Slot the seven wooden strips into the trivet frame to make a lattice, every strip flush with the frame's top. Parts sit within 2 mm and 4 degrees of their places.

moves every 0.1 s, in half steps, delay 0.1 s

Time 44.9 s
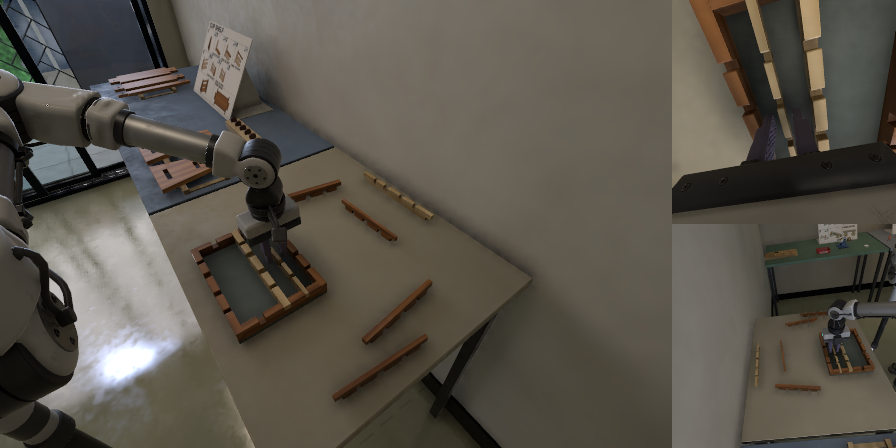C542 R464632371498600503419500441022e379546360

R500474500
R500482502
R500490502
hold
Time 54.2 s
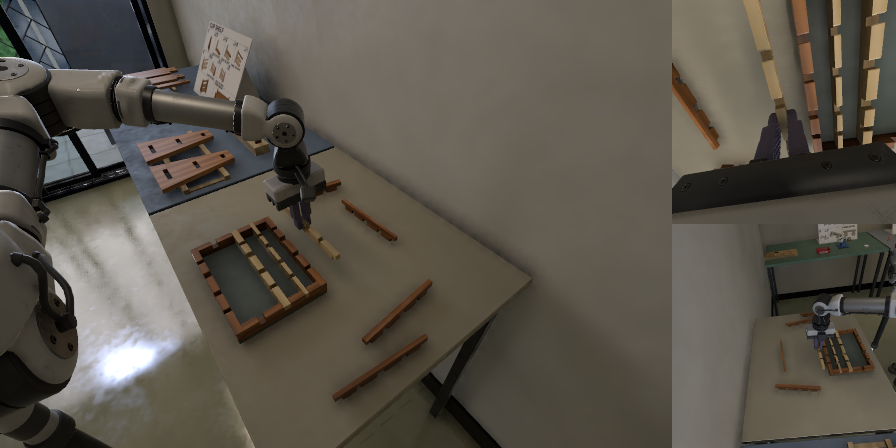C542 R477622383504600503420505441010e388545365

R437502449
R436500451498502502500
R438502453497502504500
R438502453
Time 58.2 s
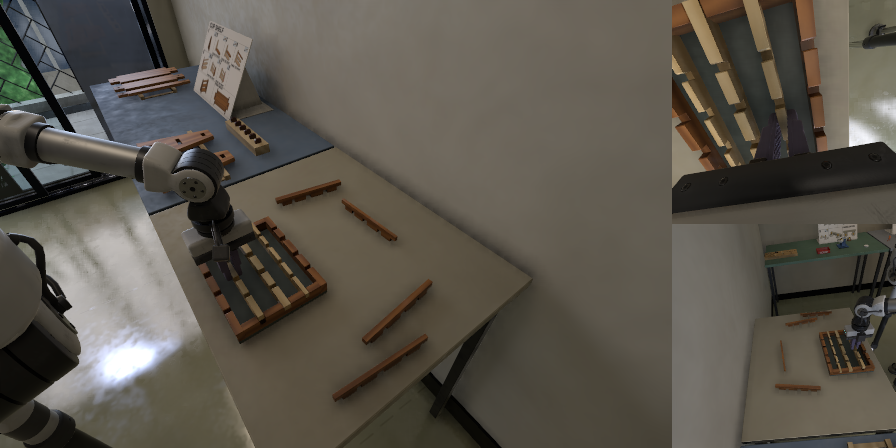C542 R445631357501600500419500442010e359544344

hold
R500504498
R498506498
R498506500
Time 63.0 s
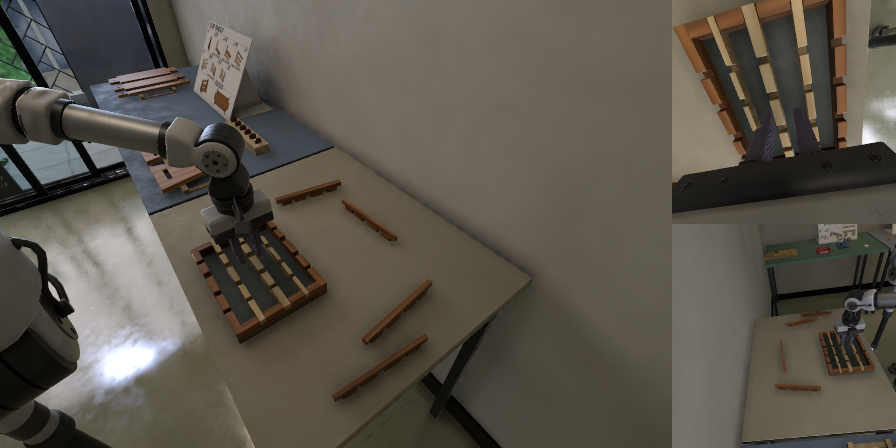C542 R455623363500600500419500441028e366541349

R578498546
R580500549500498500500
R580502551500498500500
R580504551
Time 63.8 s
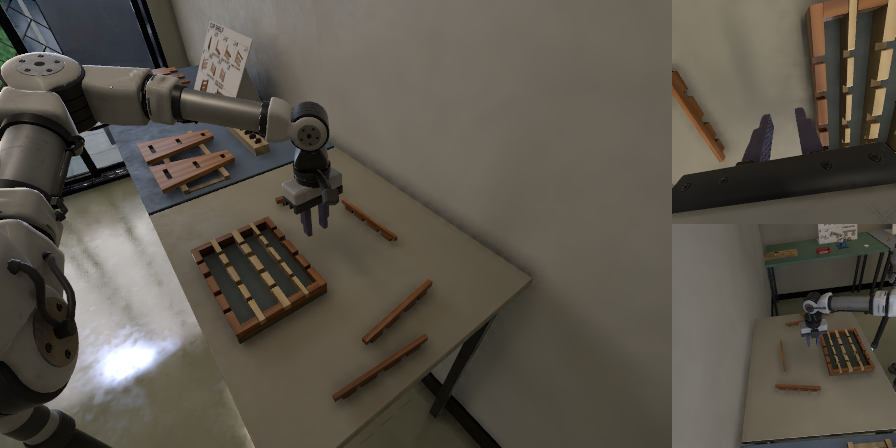C542 R488623382499600500421499438029e398545368

R582500549500498498500
R582500549
R578500546502498500500
R575500543502498500500
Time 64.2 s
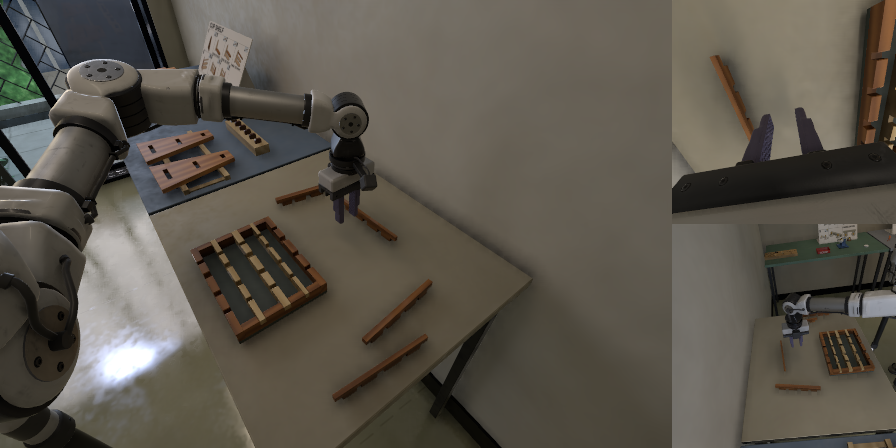C542 R504622392500600500422500437029e414548373

R568506540
R557514534
R535528521
R514534511
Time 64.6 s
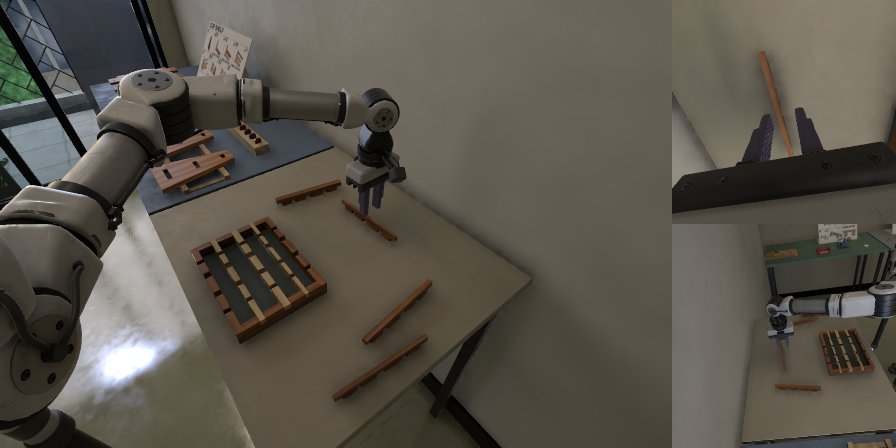C542 R517624399499600500422499437029e430552373

R503530505
R502518500
hold
R500502500
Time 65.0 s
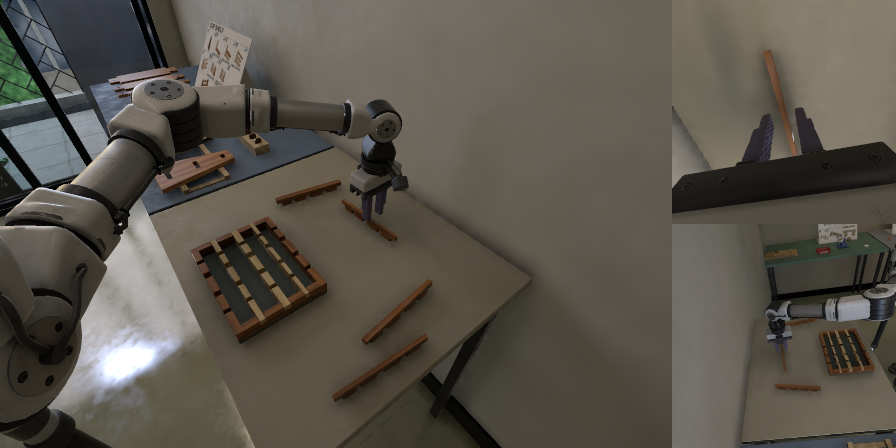C542 R518630400499600500422500437029e432555374

R500500500500498500500
hold
hold
R500504500
R502508500
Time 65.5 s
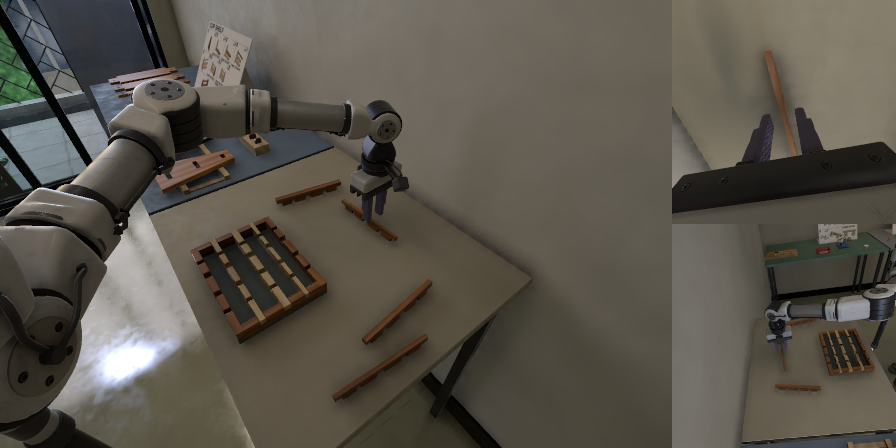C542 R518630400499600500423500436029e432555374

R502516500
R502524500
R500528498
R500528498
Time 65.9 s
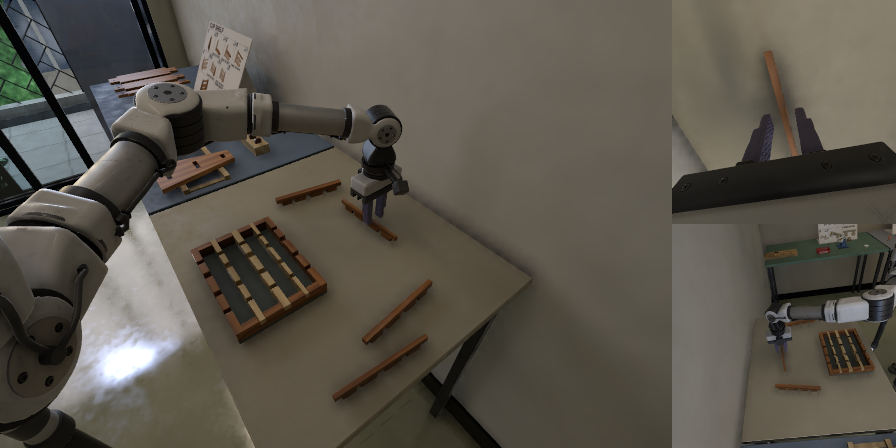C542 R518633400499600500423500436029e433557374

R500520498
R502514500
hold
hold
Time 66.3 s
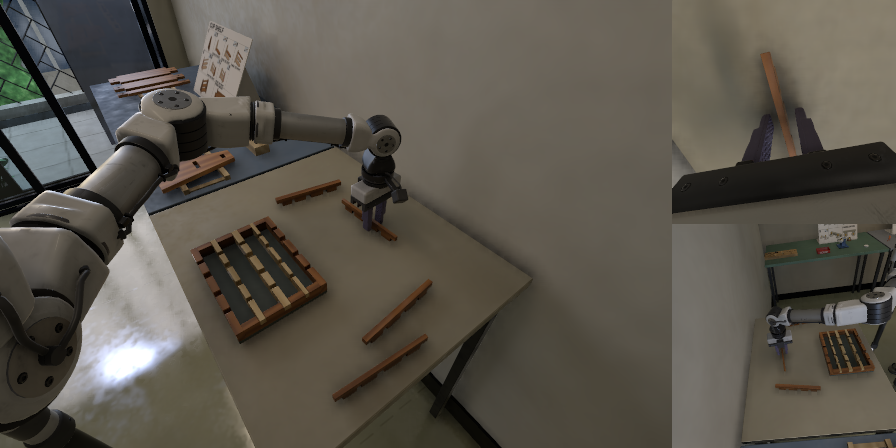C542 R519637400499600500423500436029e434559374

hold
R500500500500500500487
hold
hold
hold
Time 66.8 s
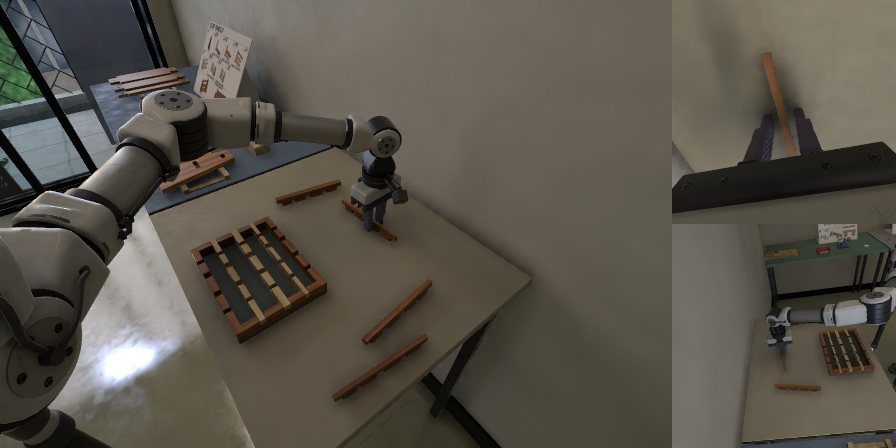C542 R519637400499600500423500436019e434559374

hold
hold
R500500500500500500484
hold
hold
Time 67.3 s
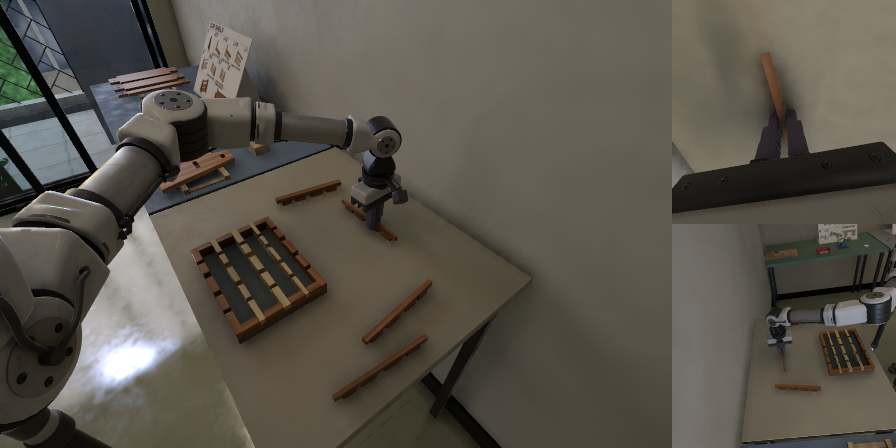C542 R519637400499600500423500436008e434560374

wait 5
R498494500
R498488500
R500478502
R502468502
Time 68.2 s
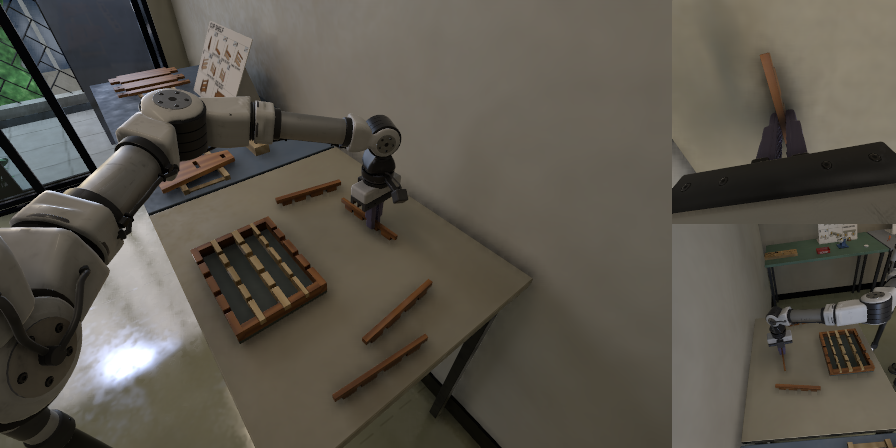C542 R518636400499600500423500436007e433559374

R500454500
R493446496500504500500
R475452491500514500500
R459464490500524500500
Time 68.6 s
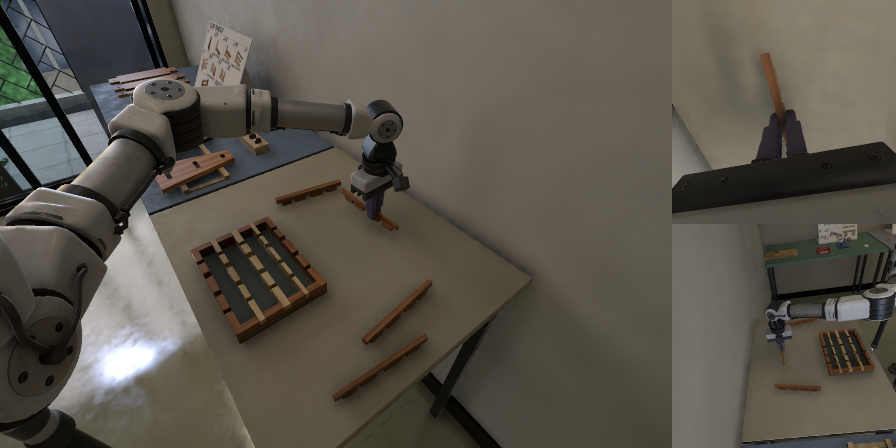C542 R518628400499600501422500437007e432555374

R447482488500530500500
R444492485500532500500
R444500483500534500500
R445502481500534502500
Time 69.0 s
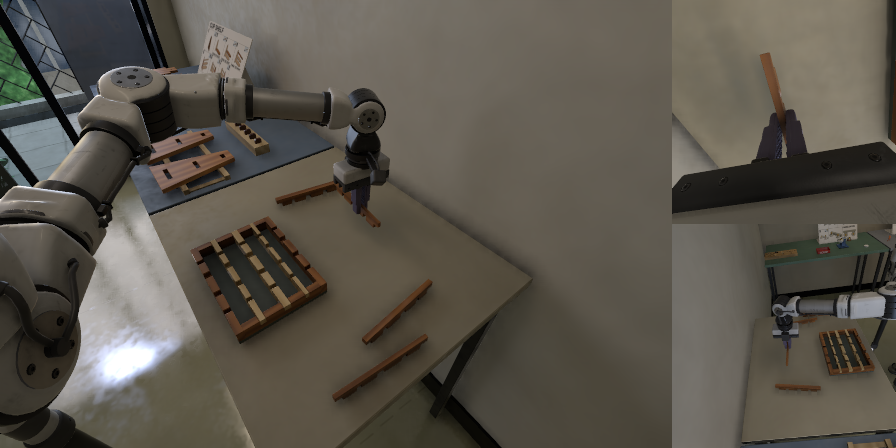C542 R509623397500600501412501453007e421551373

R445502481498532502500
R447500481498532500500
R445498481500532500500
R445498481500534500500
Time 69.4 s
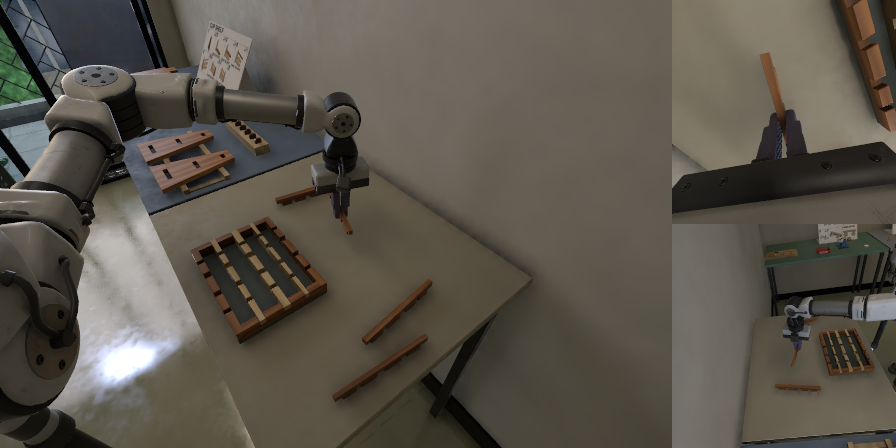C542 R497623393500600501403500475007e410550372

R446498483500534502500
R446500483500532502500
R446500483500532500500
R445500481498532500500
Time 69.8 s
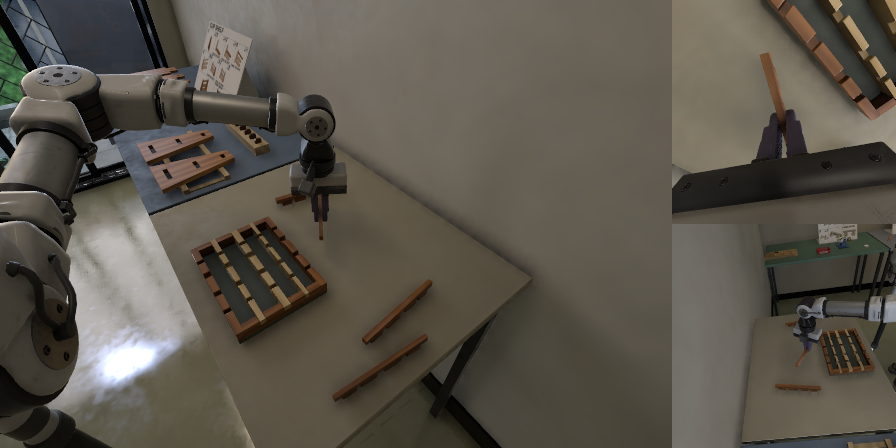C542 R485623389500600501400500501007e396549369

R443498480498534500500
R443498480500534502500
R442498482500532500500
R442500482500532500500
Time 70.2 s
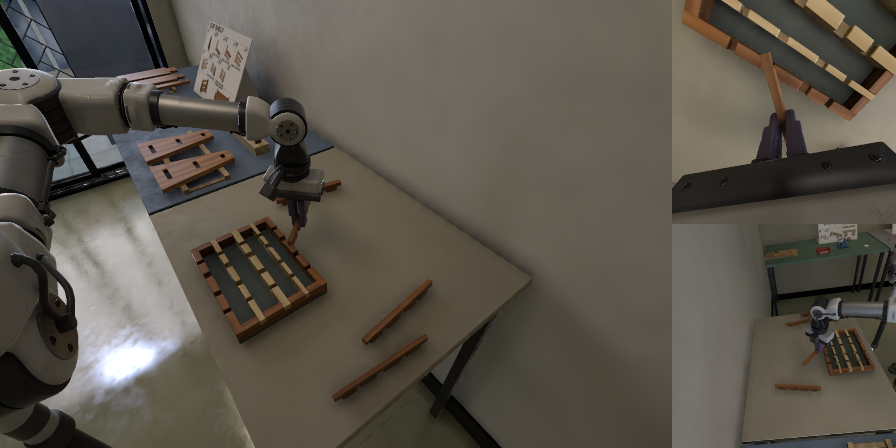C542 R475623385501600501402500522007e387549365

R442500484500532500500
R444500485500532502500
R444500483500532502500
R444500483500534500500
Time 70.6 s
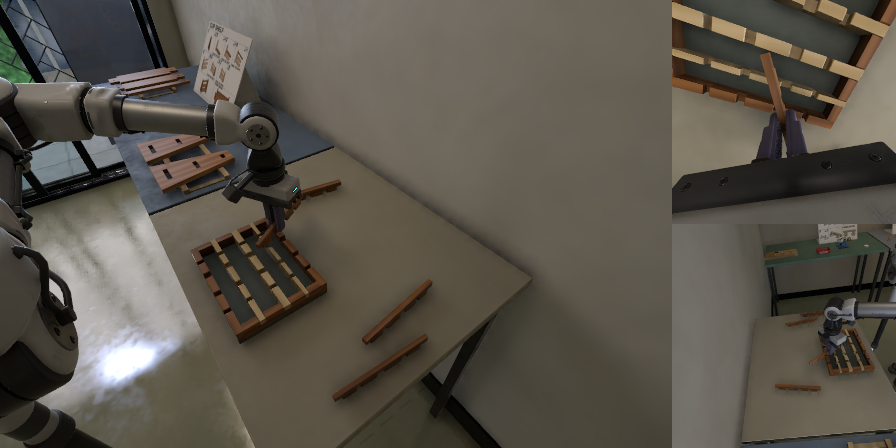C542 R463623382501600501410500543007e376548359

R444500483500534500500
R444500483498532500500
R444502483500532502500
R446502483500532500500
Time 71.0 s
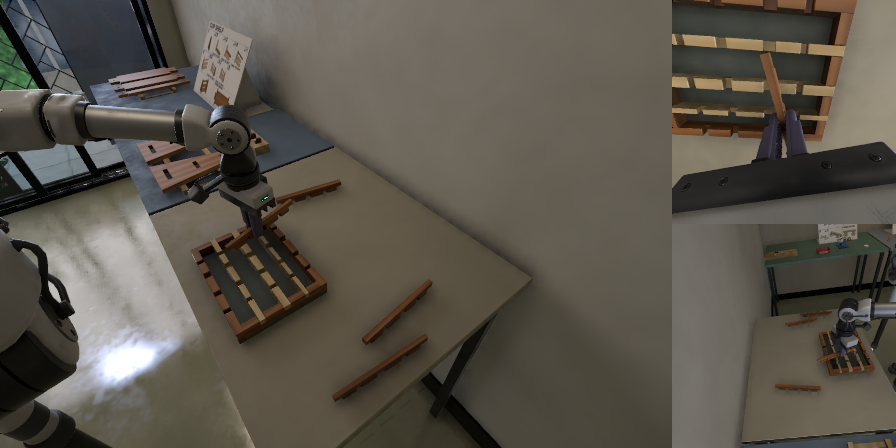C542 R451623378501600501422500563007e366549352

R452502486500530500500
R458506487498526500500
R469514492500518502500
R481522494500510502500
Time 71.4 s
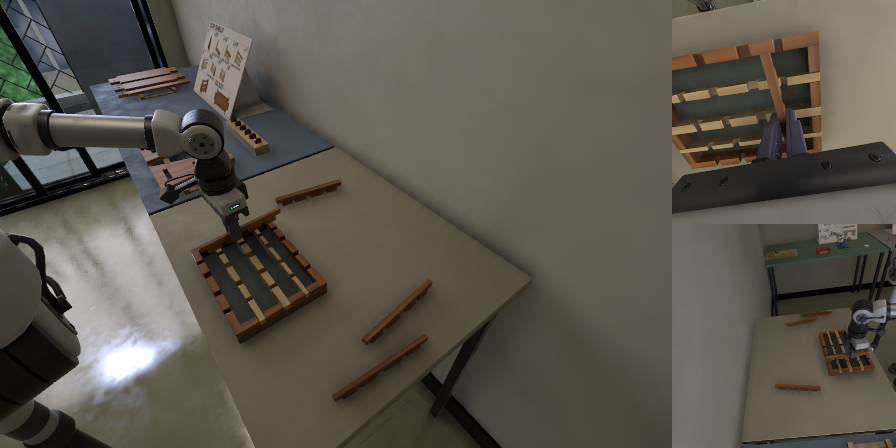C542 R441623375501600500437501578007e358550344

R493520496
R498514498500502500500
hold
R500502500
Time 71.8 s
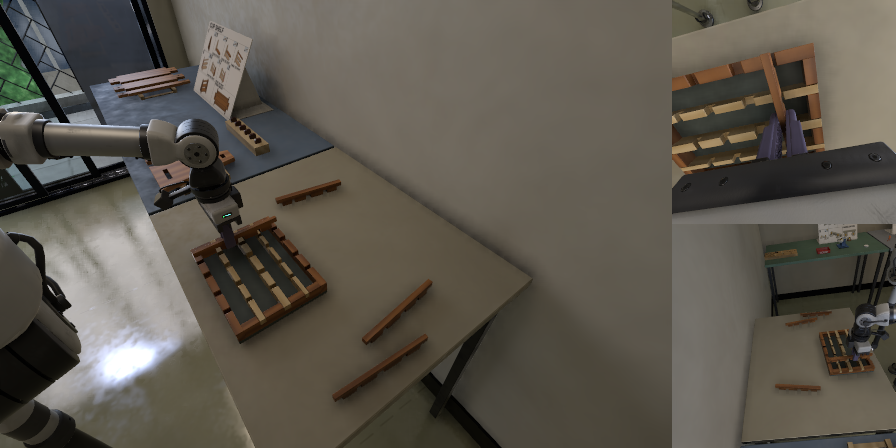C542 R439627374500600500441500581007e356551343

hold
hold
R500502500
R500504502
R499504504
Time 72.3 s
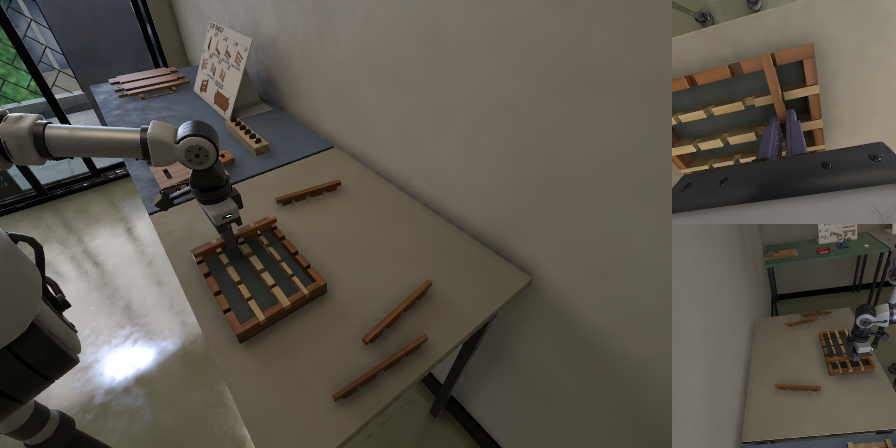C542 R438628374500600500441500581007e356551343

R500504502
R500504500
R500506500
R500506500
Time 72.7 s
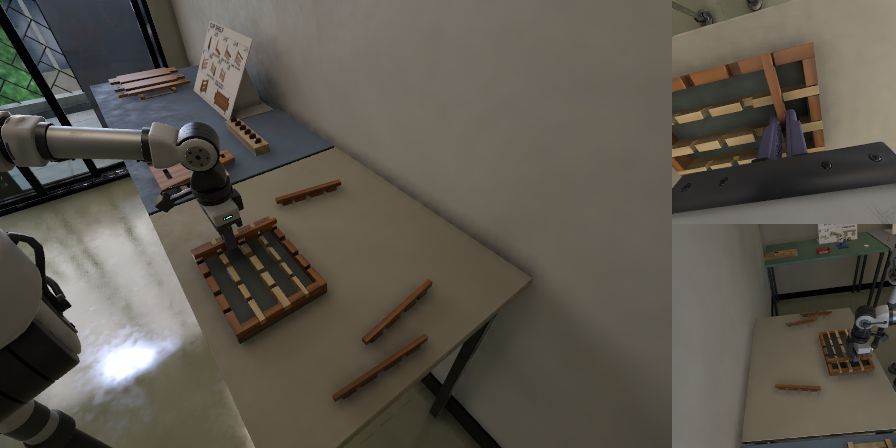C542 R438629375500600500441500581007e356552343

R500506500500500498500
R502504500
R500504500
R500506500
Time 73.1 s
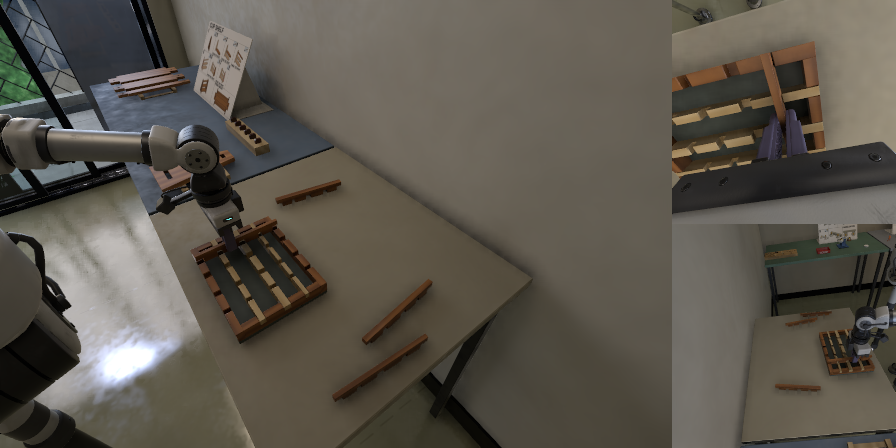C542 R439630375501600500441500581007e356553343

R500506500
R500506500
R500504500
R500504500
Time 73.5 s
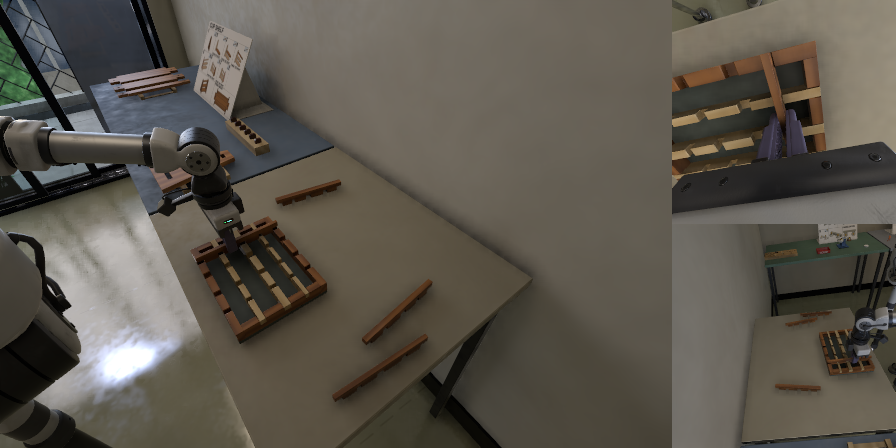C542 R438631375501600500441501581007e356553343

R500504500
R500504500
hold
hold
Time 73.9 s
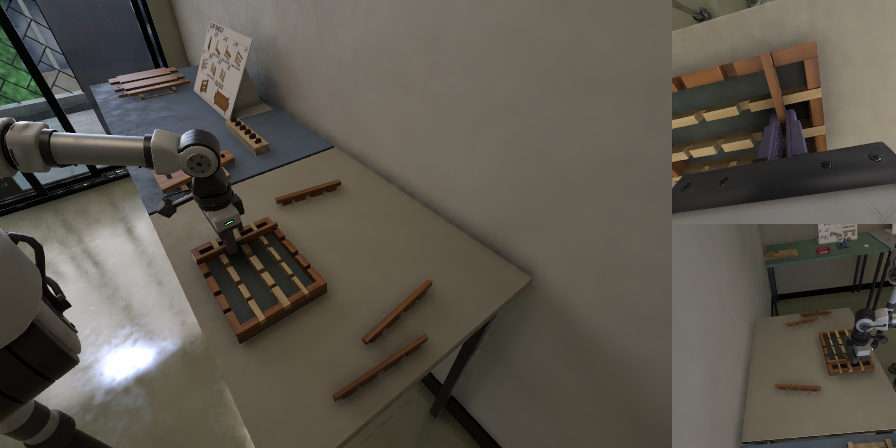C542 R438632375501600500441501581007e356554343

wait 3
R500502500
R500504500
R500504500
R500504500
R500504500
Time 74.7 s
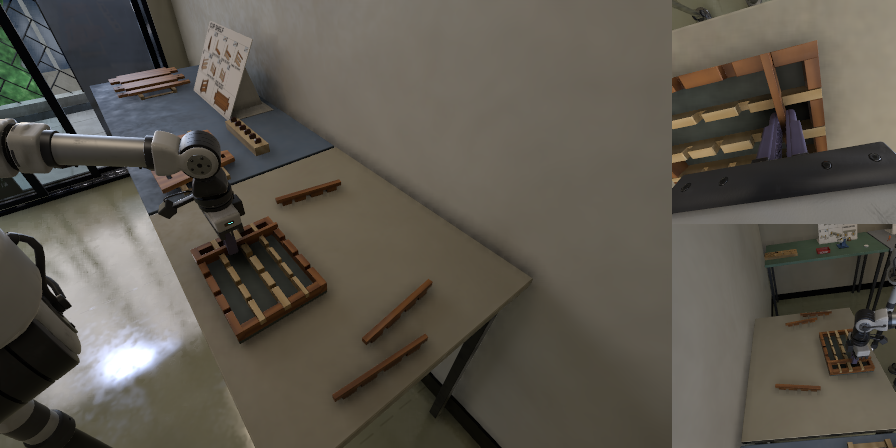C542 R438632375501600500441501581007e356554343

R500506500
R500508500
R500508500
R500506500
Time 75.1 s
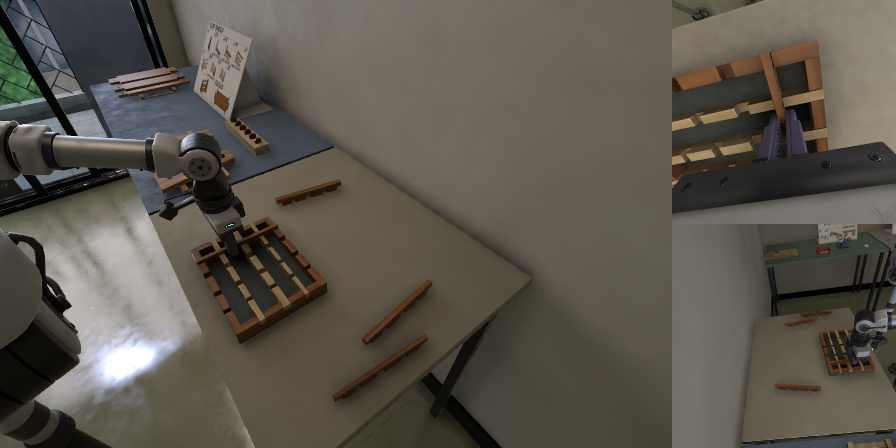C542 R439633375501600500441501581007e356555343

R500504500
R500504500
R500504500
R500504500
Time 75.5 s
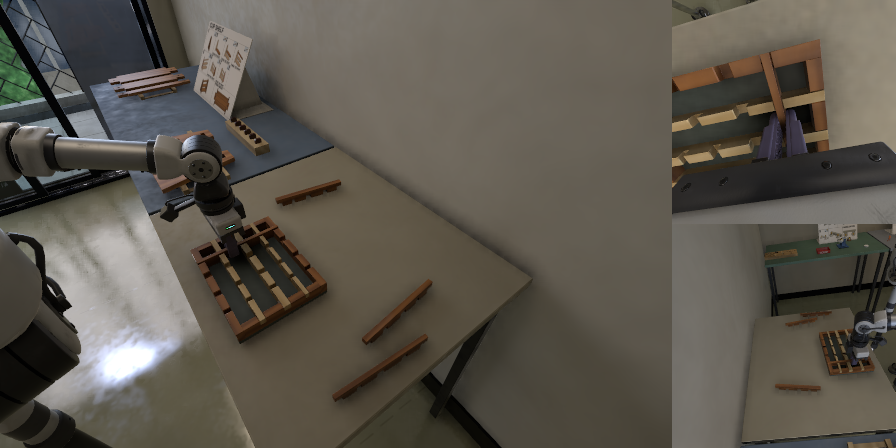C542 R439634375501600500441501581007e356555344

R500504500
R500504500
R500504502
R500506500
R500508500
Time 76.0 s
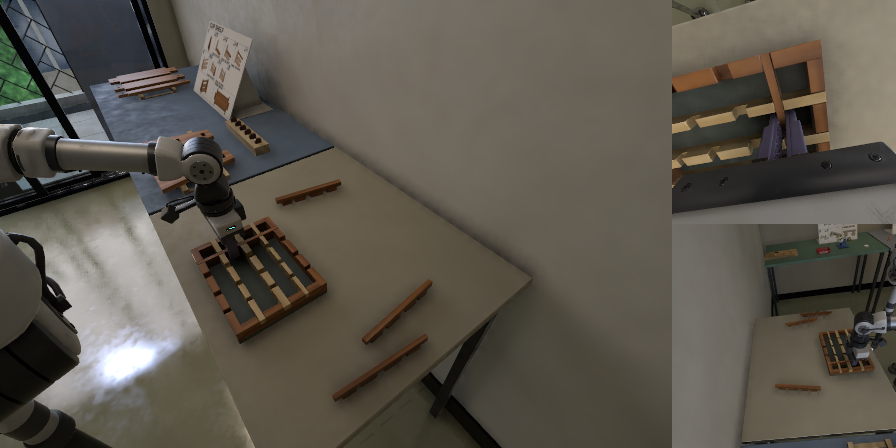C542 R439635375501600500441501581007e356555344

hold
R500500500
hold
hold
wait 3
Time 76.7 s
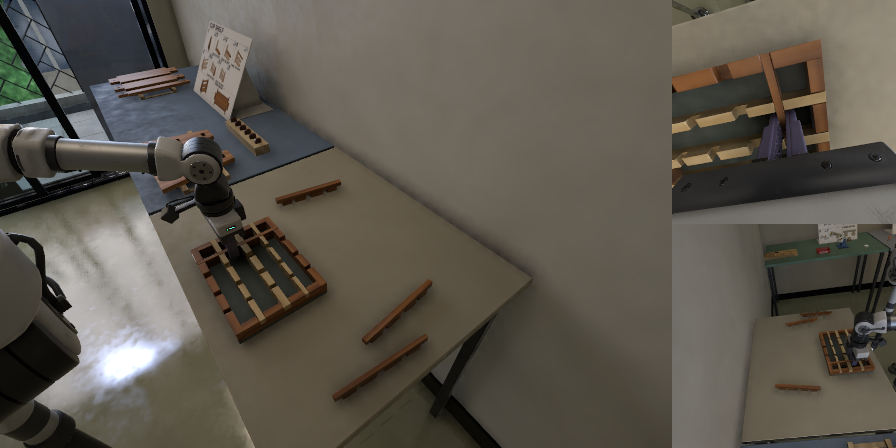C542 R439635375501600500441501581007e356555344

R500500502500500500515
hold
hold
hold
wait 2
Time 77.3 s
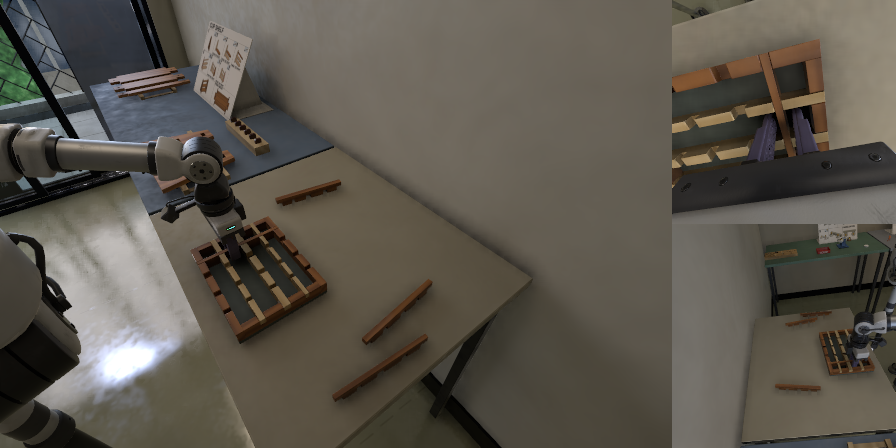C542 R438635375501600500441501581022e356555344

R500498500
R500494500
R500486498
R500478498
R500474498
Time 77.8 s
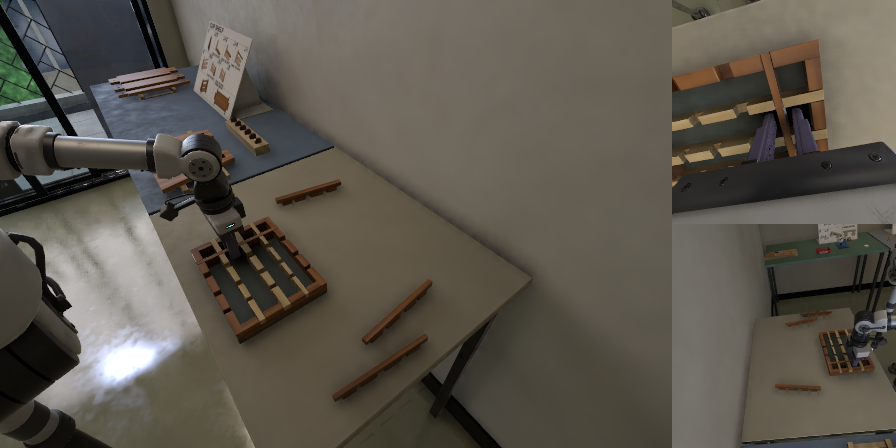C542 R439633375501600500441500581022e356555344

R500474498
R500476500
R500482500
R500490502
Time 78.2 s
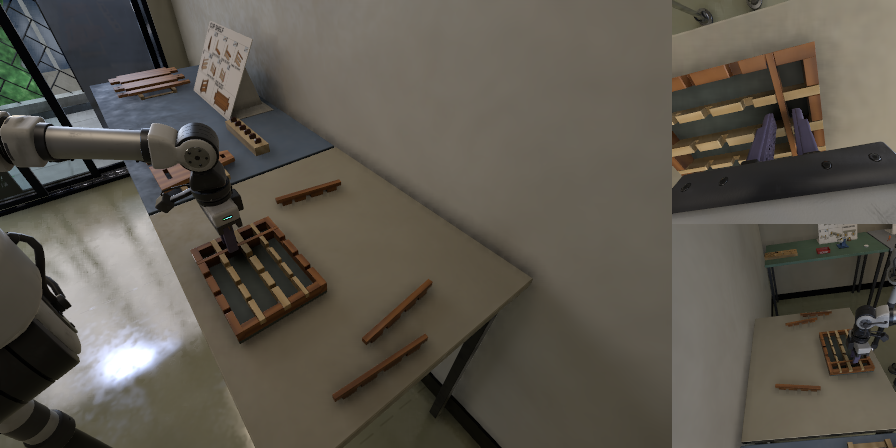C542 R439628375501600500441500581022e356552343

hold
hold
hold
R505498497
R511496496
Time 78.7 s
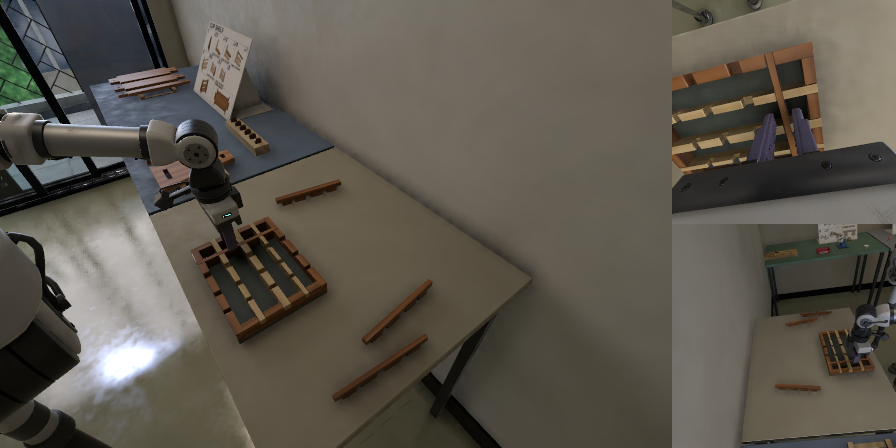C542 R439627375501600500441500581022e356551343

R520492492
R527488487500498500509
R541484480
R552484476500498500500
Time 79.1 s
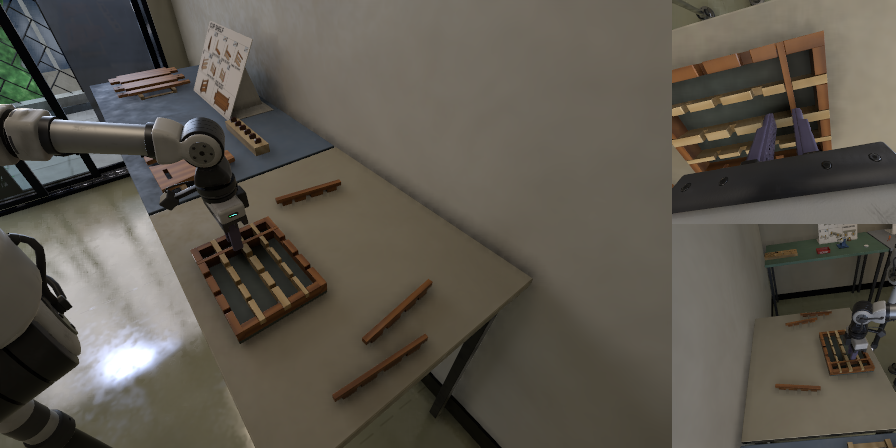C542 R443625373501600500441501581022e358550345

R565488468500498500500
R576492464500496500500
R584494460
R584494460500498500500
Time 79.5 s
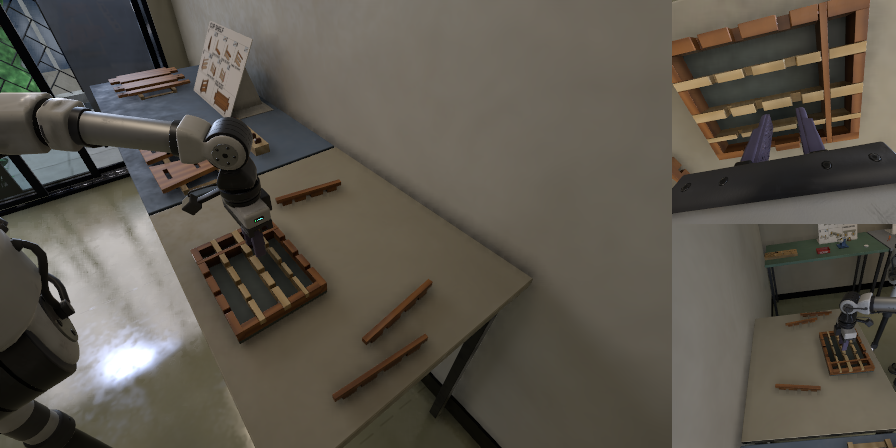C542 R457623366501600500439500579031e367548353

R582496457500498500500
R584498460500496500500
R584500460
R583500461500496498500
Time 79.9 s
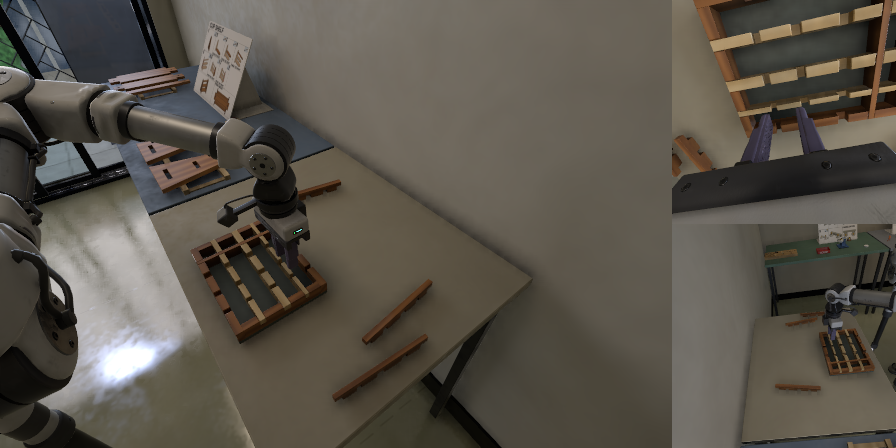C542 R474622358500600501438500578031e383547363

R582500459
R581500461500496500500
R583500461
R585500462500496500500
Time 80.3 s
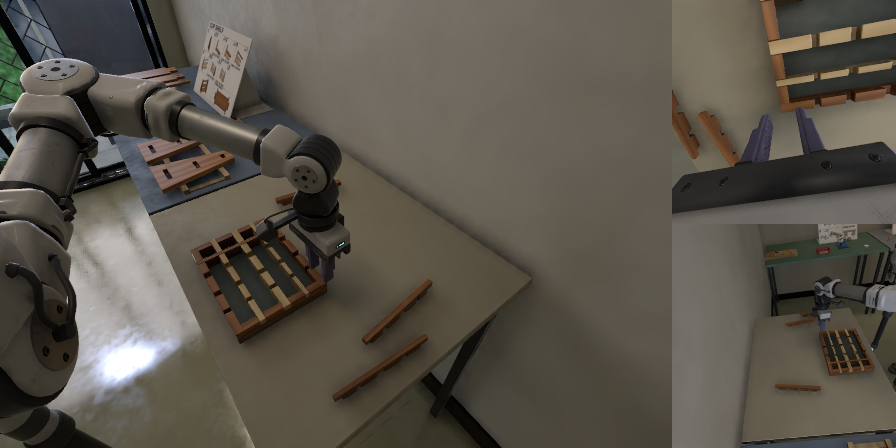C542 R490622350500600501436500577031e402547370

R585500462
R583500463500498498500
R581500463500498498500
R577500462500496498500
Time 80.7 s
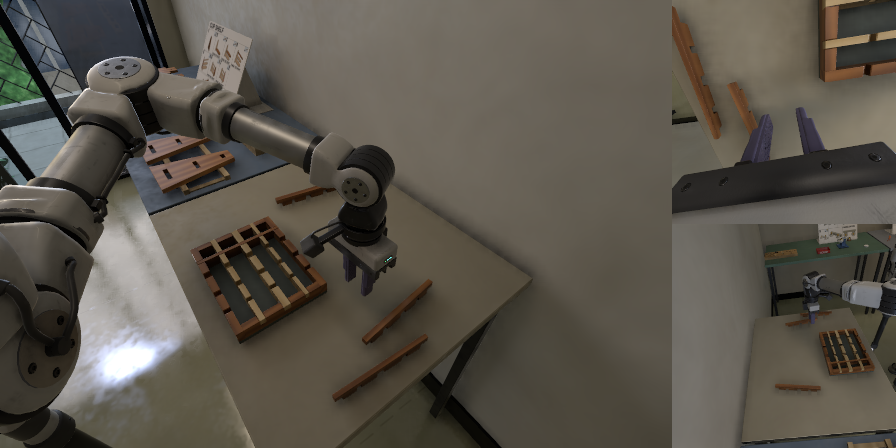C542 R510622341500600501434500575031e426548373

R568506467
R554516474
R533526486
R515532495500498500500
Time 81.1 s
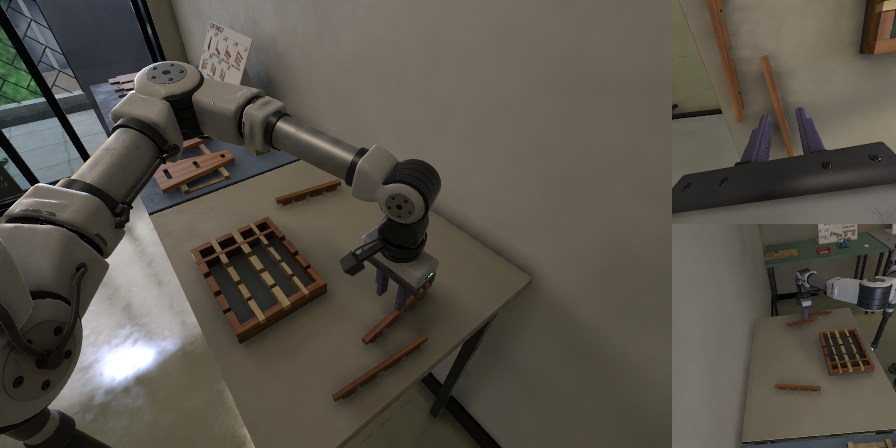C542 R520624336501600501433500574031e438549372

R504526499
R500518498
R500508498
hold
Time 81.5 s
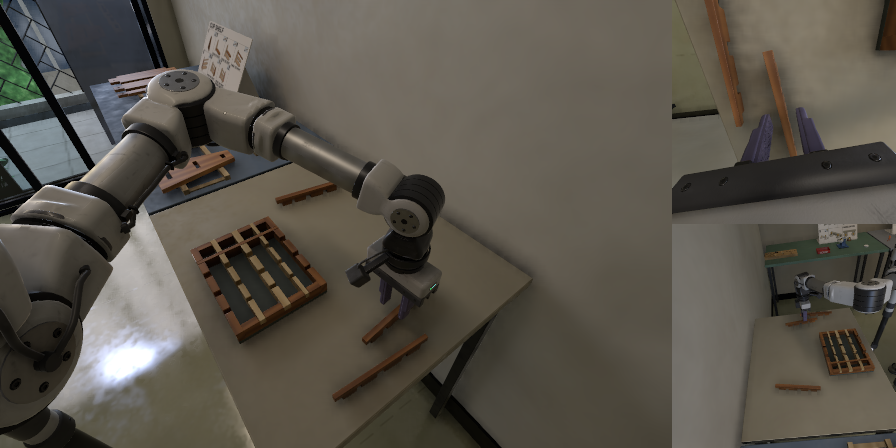C542 R521629335500600501432500574031e441552372

hold
R500504500
R502510500
R502518500
R500526498498502500500
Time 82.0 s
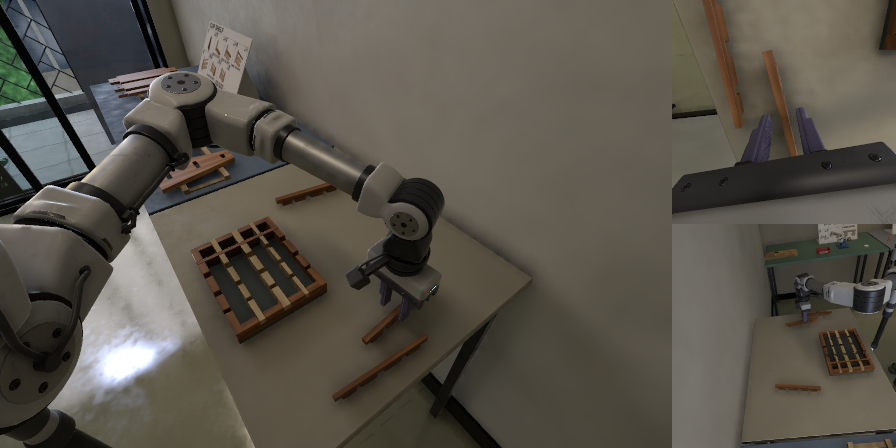C542 R522631335501600501433500574031e441552372

R500530500
R500530500
R500522500
R500514500
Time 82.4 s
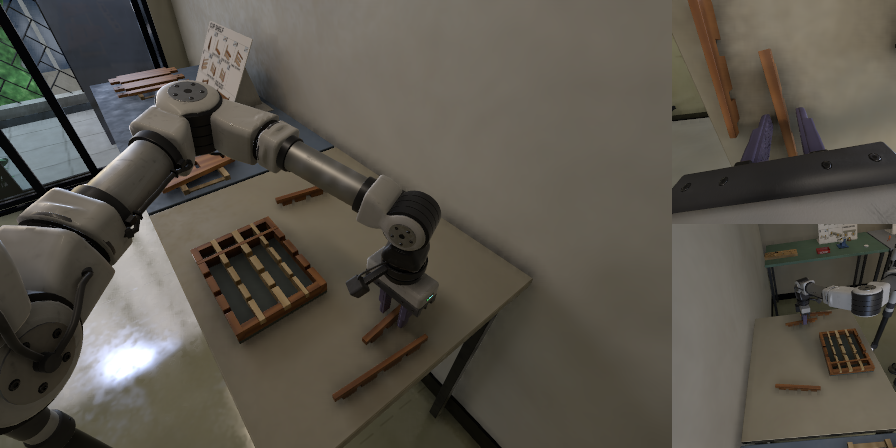C542 R522636335501600500433500574031e442556372

hold
hold
R500500500500500500488
hold
hold
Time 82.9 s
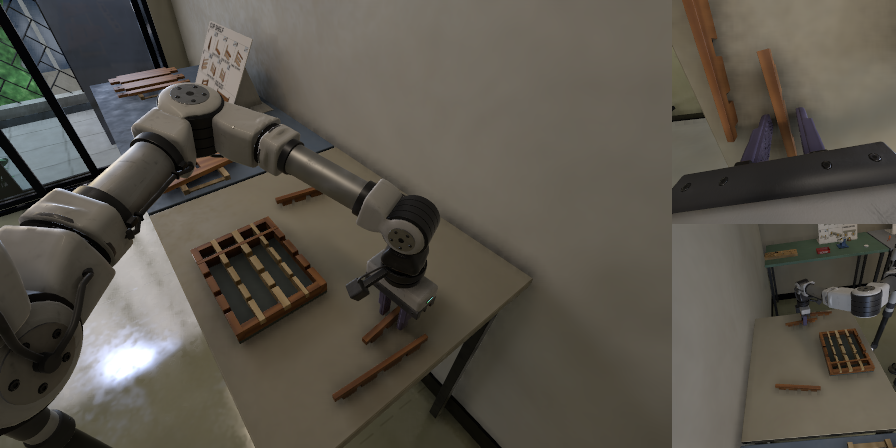C542 R522638335501600500433500574031e442557372

hold
R500500500500500500481
hold
hold
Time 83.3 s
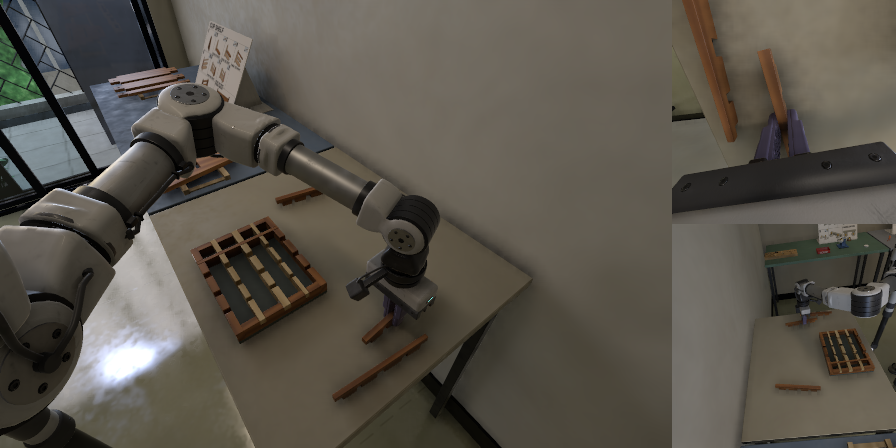C542 R522638335501600500433500574010e442557372

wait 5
R500496500
R500490498
R500478498
R500468500
R498456502
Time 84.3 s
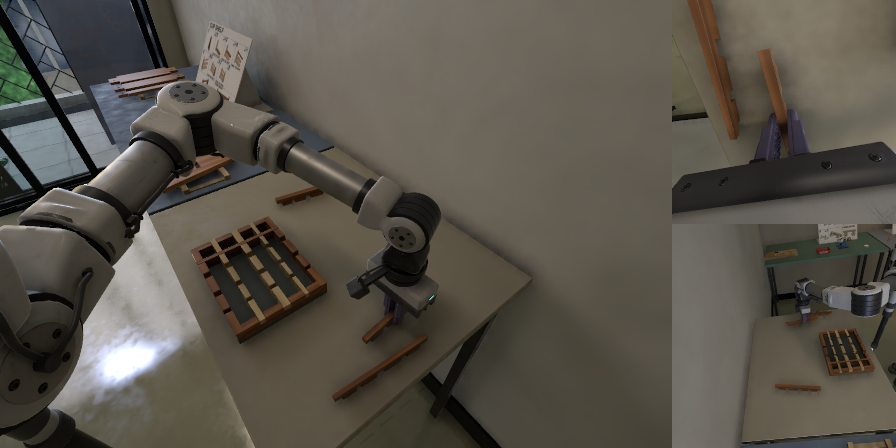C542 R522635335501600500433500574010e442554372

R493448503
R474452507
R453464513500502500500
R433480519
